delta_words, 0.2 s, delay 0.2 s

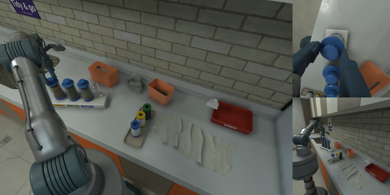R -599 688 759, 0 100 0, 26 0 96, 56. Base. Camera 901, 1 76 65, 100 -1 0

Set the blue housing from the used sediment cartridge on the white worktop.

R left 1 down 1 near 7 cw 1 close 14 B500500500
